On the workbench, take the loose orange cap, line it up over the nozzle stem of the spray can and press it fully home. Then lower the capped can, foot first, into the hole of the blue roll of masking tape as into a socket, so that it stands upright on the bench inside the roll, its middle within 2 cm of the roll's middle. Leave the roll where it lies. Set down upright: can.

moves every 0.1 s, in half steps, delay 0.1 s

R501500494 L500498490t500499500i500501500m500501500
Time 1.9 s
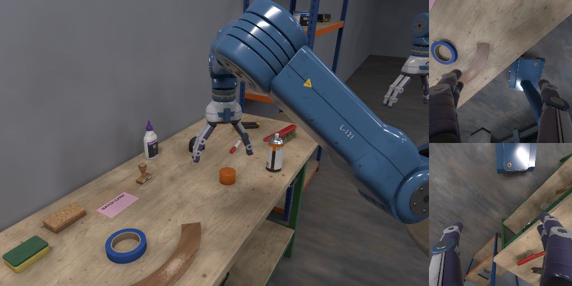C526 R659578492501600500402500478126t500425646i512574647m488574647e678496410 L506595434499600496598502520126t500575645i512426647m488426647e515515353

L497498490500500497500t500488500i500512500m500512500
L498506504504502499500
L499514518509506498500t500489500i500511500m500511500
L501520532513510498500t500495501i500503501m500503501
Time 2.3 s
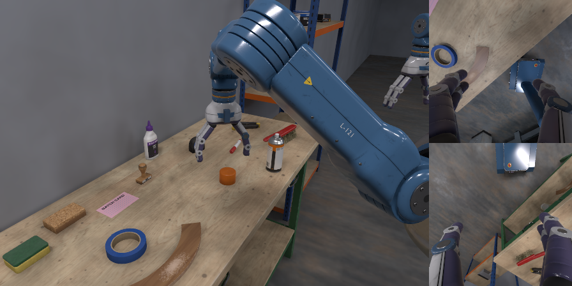C526 R659578492501600500402500478126t500425646i512574647m488574647e677496410 L505596436499600498598501518111t500564646i512437647m488437647e516514354

L501526544519512498500t500501500i500502500m500502500
L501532557522514499500t500501500
L500536560524516499500t500499499i500501499m500501499
L501540562526518498500t500492501i500505501m500505501
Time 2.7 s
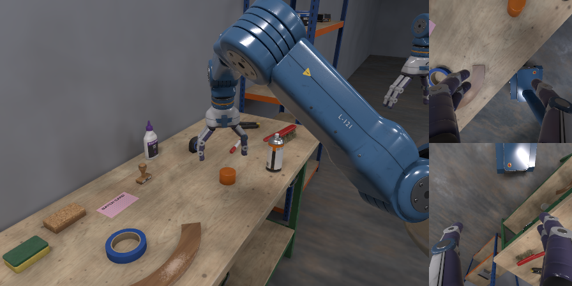C526 R659578492500600500402500478126t500425646i512574647m488574647e677496410 L506603449501599512600498508106t500563646i512440647m488440647e517514361

L502540559526518498500t500482501i500513501m500513501
L503540560527518499500t500501500i500499500m500499500
L502540559527516499500
L503544558526518498500
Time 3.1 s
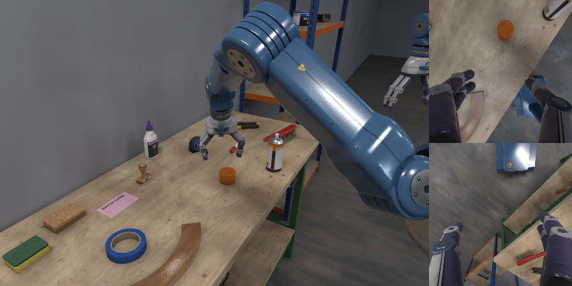C526 R659578492501600500402500478126t500425646i512574647m488574647e677496410 L506612465505596529600497493092t500554647i512445648m488445648e518516371

R502498496 L502546556526518498500t500504499
L502548556527516499500
L504552555527516499500
L504554552527518499500
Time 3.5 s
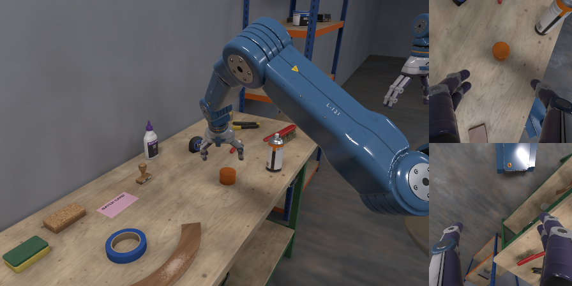C526 R659578492500600500402500478126t500425646i512574647m488574647e678496410 L507623481511588545598498479105t500561646i512440647m488440647e519521384

L505550546522514499500
L506544538514506499500
L508534527
L506524515
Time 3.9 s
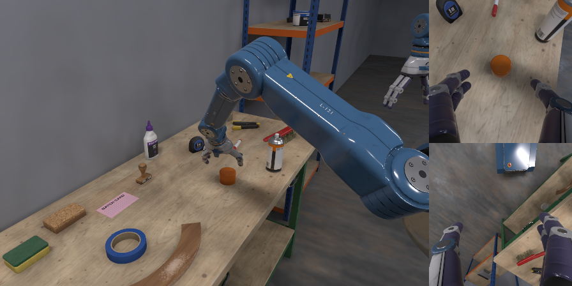C526 R659578492501600500402500478126t500425646i512574647m488574647e678496410 L509634492516582555596501471104t500561646i512440647m488440647e521530396

L504512505503500500500
hold
hold
hold
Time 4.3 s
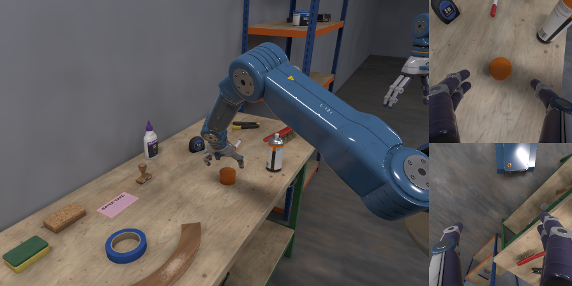C526 R659578492500600500402500478126t500425646i512574647m488574647e678496410 L510637494516582555595501470104t500561646i512440647m488440647e523533400

hold
hold
L496496491
hold
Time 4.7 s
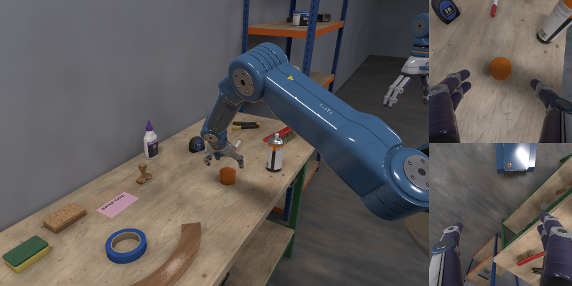C526 R659578492500600500402500478126t500425646i512574647m488574647e678496410 L510637494516582556595501470104t500561646i512440647m488440647e523533400

hold
L498496494
L498496494
hold
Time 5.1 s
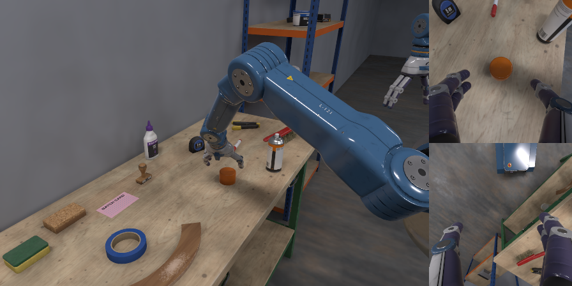C526 R659578492501600500402500478126t500425646i512574647m488574647e678496410 L509636494516582556596501470104t500561646i512440647m488440647e522533400

L499504496
L500512500
L502520506
L503526508
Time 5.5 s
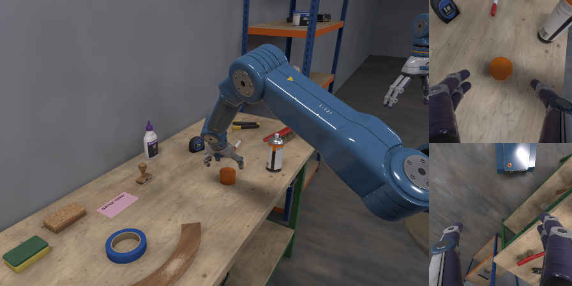C526 R659578492500600500402500478126t500425646i512574647m488574647e678496410 L510638495516582556595501470104t500561646i512440647m488440647e523534401

L504532512
L506538515
L508542517
L508540517
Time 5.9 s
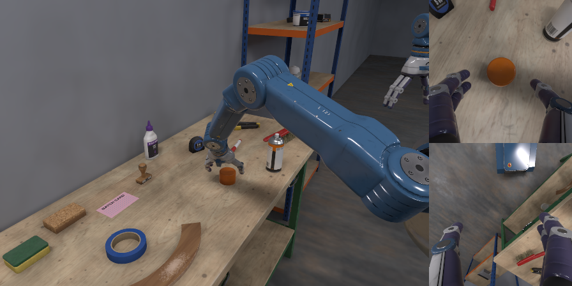C526 R659578492500600500402500478126t500425646i512574647m488574647e678496410 L511647499516582555596501470104t500561646i512440647m488440647e526540407

L507534512
L506528508
L505520504
L503512500
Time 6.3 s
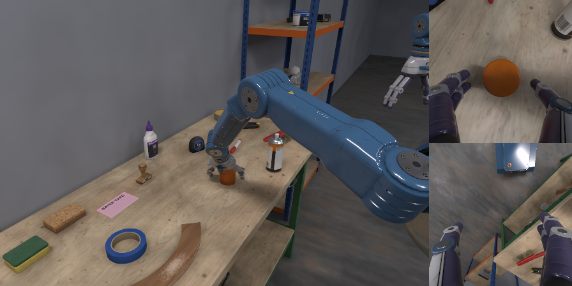C526 R659578492500600500402500478126t500425646i512574647m488574647e678496410 L512654503516582555595501470104t500561646i512440647m488440647e529548413

L500504497
hold
hold
Lt500495500i500504500m500504500
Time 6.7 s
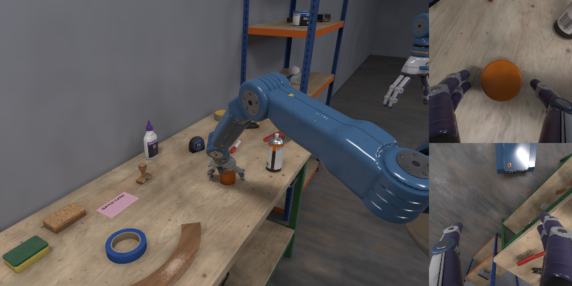C526 R659578492500600500402500478126t500425646i512574647m488574647e678496410 L513656504516582555596501470104t500561646i512440647m488440647e530550414

hold
Lt500495500
Li500504500m500504500
Li500504500m500504500
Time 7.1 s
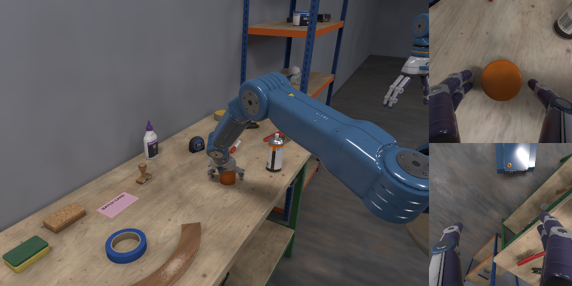C526 R659578492500600500402500478126t500425646i512574647m488574647e678496410 L513656504516582555596501471096t500556646i512443647m488443647e530550414

Lt500499500i500504500m500504500
Lt500503500i500504500m500504500
Li500504500m500504500
Li500504500m500504500
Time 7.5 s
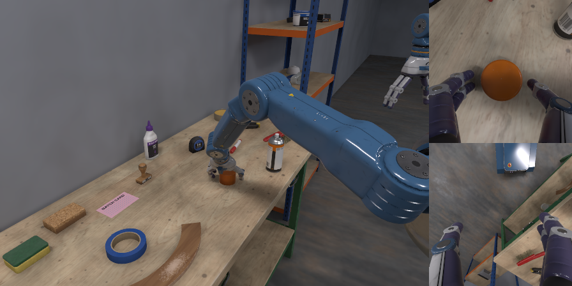C526 R659578492501600500402500478126t500425646i512574647m488574647e678496410 L513656504516582555596501471092t500557646i512448647m488448647e530550414

Li500504500m500504500
Li500504500m500504500
Li500504500m500504500
Li500504500m500504500
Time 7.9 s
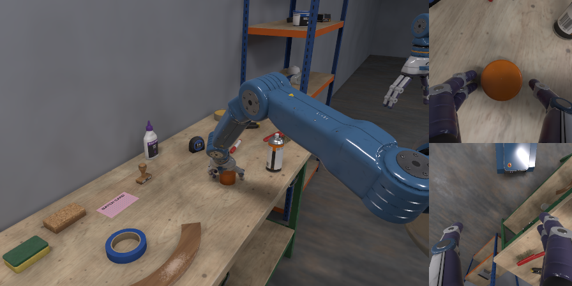C526 R659578492500600500402500478126t500425646i512574647m488574647e678496410 L513656504516582555596501471090t500559646i512452647m488452647e530550414

Li500505500m500505500
Li500505500m500505500
Li500505500m500505500
Li500505500m500505500
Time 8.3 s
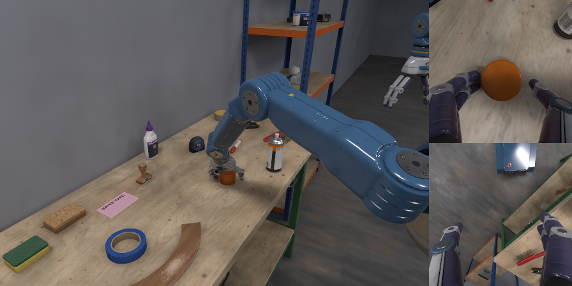C526 R659578492500600500402500478126t500425646i512574647m488574647e678496410 L513656504516582555596501471085t500559646i512457647m488457647e530550414

Li500505500m500505500
Li500505500m500505500
Li500505500m500505500
Li500505500m500505500
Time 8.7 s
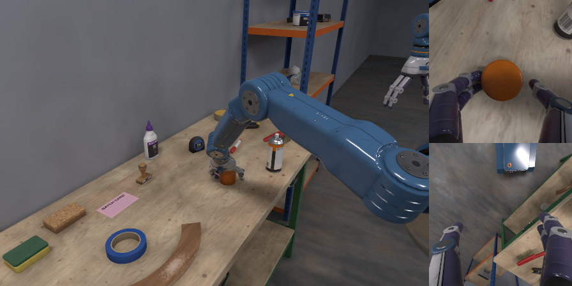C526 R659578492500600500402500478126t500425646i512574647m488574647e678496410 L513656504516582555596501471080t500559646i512463647m488463647e530550414

Li500505500m500505500
Li500505500m500505500
Li500505500m500505500
Li500505500m500505500
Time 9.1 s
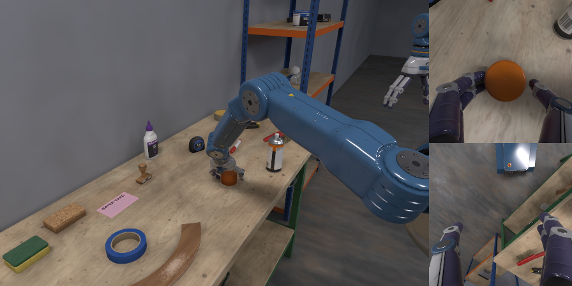C526 R659578492500600500402500478126t500425646i512574647m488574647e678496410 L513656504516582555596501471074t500559646i512468647m488468647e530550414

Li500506500m500506500
Li500506500m500506500
Li500506500m500506500
Li500506500m500506500
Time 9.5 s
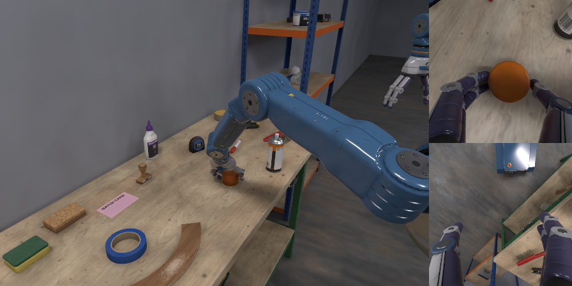C526 R659578492500600500402500478126t500425646i512574647m488574647e678496410 L513656504516582555596501471068t500559646i512474647m488474647e530550414

Li500506500m500506500
Li500506500m500506500
Li500506500m500506500
Lt500497500i500501500m500501500
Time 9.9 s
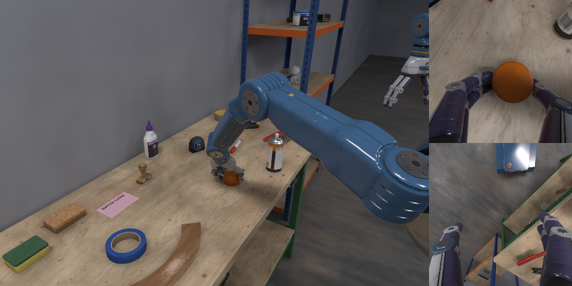C526 R659578492500600500402500478126t500425646i512574647m488574647e678496410 L513656504516582555596501471063t500560646i512480647m488480647e530550414

Lt500481500i500507497m500507497
Lt500470498i500514494m500513494
Lt500464496i500521491m500521491
Lt500468497i500523491m500523491
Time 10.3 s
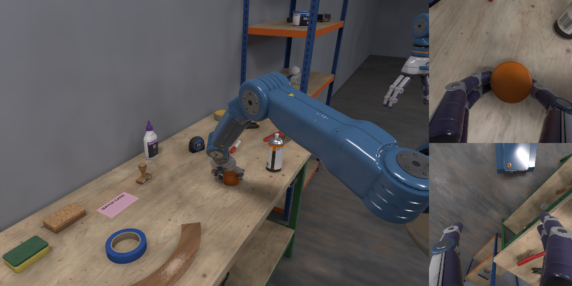C526 R659578492500600500402500478126t500425646i512574647m488574647e678496410 L513656504516582555596501471058t500554645i512479647m488479647e530550414

Li500524490
hold
hold
hold
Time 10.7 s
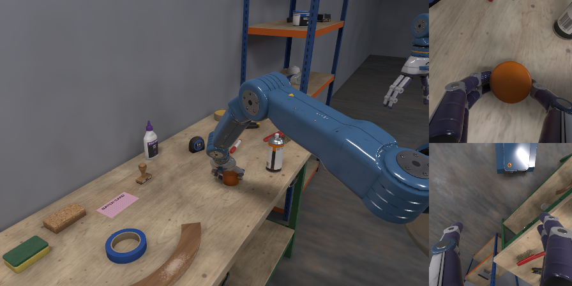C526 R659578492500600500402500478126t500425646i512574647m488574647e678496410 L513656504516582555596501471057t500553645i512479647m488479647e530550414

hold
L502498493
hold
hold
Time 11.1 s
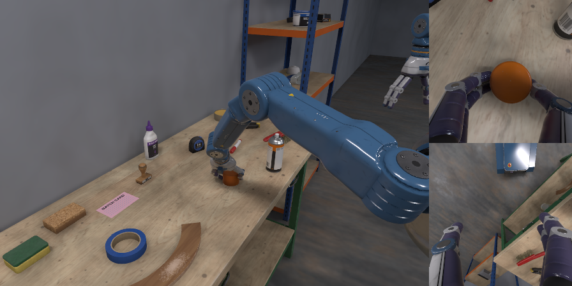C526 R659578492501600500402500478126t500425646i512574647m488574647e678496410 L513656504516582555596501471057t500553645i512479647m488479647e530550414

L502486493
L502474493
L501460494
L501446494
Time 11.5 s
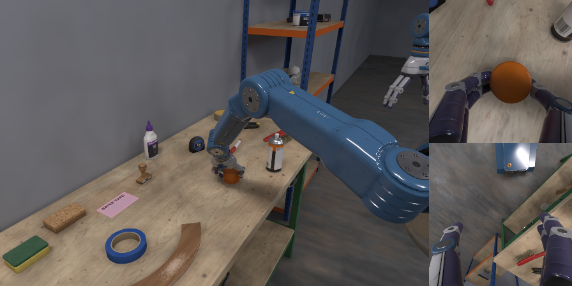C526 R659578492501600500402500478126t500425646i512574647m488574647e678496410 L513652504516582555596501471057t500553645i512479647m488479647e530548414

L504436495
L508428497
L512426499
L517426502
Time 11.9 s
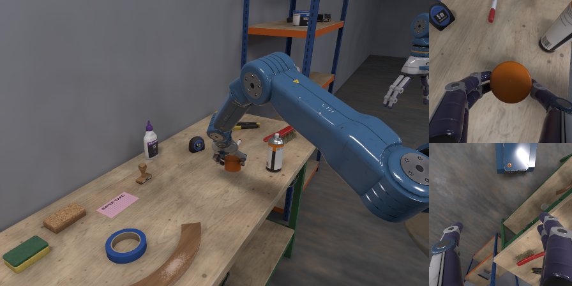C526 R659578492501600500402500478126t500425646i512574647m488574647e678496410 L514638504516582556596502471057t500553645i512479647m488479647e530538410

L522428506
L526432508
L532436513
L538440517
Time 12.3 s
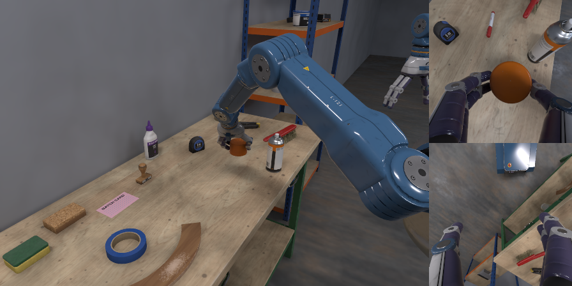C526 R659578492501600500402500478126t500425646i512574647m488574647e678496410 L520623507516582556596502471057t500553645i512479647m488479647e533529407

L546446518
L551454521
L557462525
L561470527
